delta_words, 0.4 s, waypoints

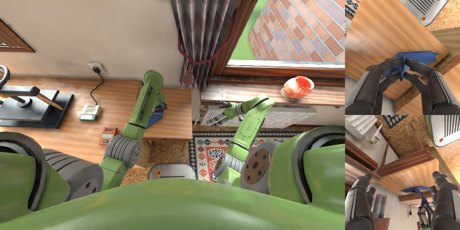R 261 675 348, -48 84 25, -48 -1 -88, 126, tips 18 -74 147, 18 74 147, -18 74 147, -18 -74 147. L -86 665 379, -1 100 0, -82 0 -57, 0, tips 18 9 145, 18 -7 143, -18 -9 144, -18 8 144. Base. Camera 1547, 0 89 45, 100 0 0

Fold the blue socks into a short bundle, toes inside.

R right 0 L right 1 up 1 near 1 tipaway 0 close 1t501484492i500521488m500523488r500477488
